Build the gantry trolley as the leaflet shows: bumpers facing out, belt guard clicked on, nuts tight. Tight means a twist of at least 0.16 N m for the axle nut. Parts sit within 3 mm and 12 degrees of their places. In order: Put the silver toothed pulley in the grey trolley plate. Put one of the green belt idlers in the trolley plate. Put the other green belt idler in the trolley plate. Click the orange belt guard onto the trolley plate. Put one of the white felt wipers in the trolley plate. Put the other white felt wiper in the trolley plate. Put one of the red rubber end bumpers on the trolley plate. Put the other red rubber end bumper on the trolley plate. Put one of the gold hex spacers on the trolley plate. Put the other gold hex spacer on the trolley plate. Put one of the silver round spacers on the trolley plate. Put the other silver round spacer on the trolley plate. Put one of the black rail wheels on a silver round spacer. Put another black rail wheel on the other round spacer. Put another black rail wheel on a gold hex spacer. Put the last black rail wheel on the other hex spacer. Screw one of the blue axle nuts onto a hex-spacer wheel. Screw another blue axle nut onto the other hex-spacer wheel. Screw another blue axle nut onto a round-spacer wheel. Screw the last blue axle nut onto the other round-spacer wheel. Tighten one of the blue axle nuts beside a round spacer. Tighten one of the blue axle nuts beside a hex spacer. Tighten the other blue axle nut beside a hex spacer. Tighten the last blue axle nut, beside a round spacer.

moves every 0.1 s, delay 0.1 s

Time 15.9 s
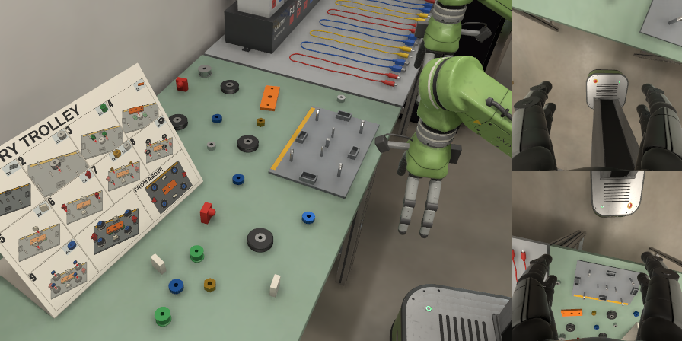C544 R595646475500600501480501402126t518426647i518574647m482574647r482426647e667609463 L573662401500600500519500598126t518574647i518426647m482426647r482574647e639621368

R501500500 L501500500
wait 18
B502500499
B507502497
B515504495
B523506492
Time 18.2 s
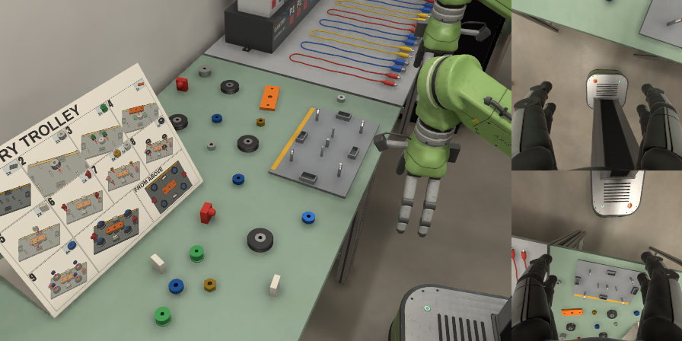C544 R594645475500600500479500402126t518426647i518574647m482574647r482426647e664609463 L571661402499600500520500598126t518574647i518426647m482426647r482574647e636621368

L496501499 B531507489
B537508487
B543509485
B548511482
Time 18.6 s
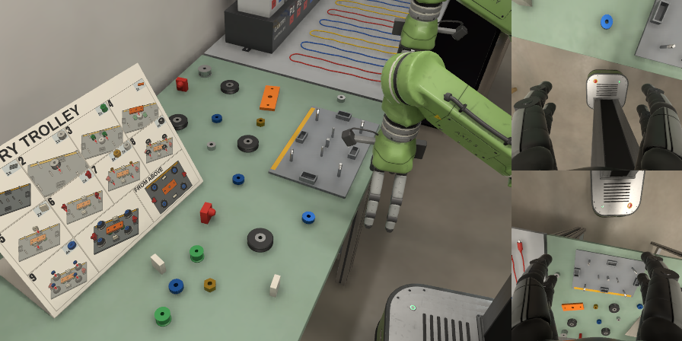C544 R579645478500600501475501403126t518426647i518574647m482574647r482426647e650609463 L554662405500600500524500597126t518574647i518426647m482426647r482574647e618621369

B552512481
B556513480
B559513479
B561513478
